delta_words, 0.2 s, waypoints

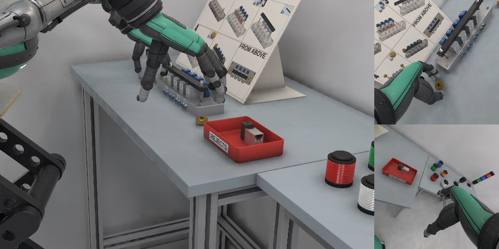R -5 280 851, 0 100 0, 98 0 18, 96, tips 15 -12 123, 21 106 124, 4 106 125, -13 107 122, -28 104 102. L -92 444 1511, 0 100 0, -100 0 -1, 35, tips 15 -23 124, 24 -73 125, 6 -73 125, -10 -40 66, -21 -39 59. Camera 466, 1 36 93, 100 -2 0

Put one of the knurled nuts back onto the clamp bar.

R right 0 L left 1 down 5 tipaway 0 close 2t500502501i500500501m500501501r500500501l500500501
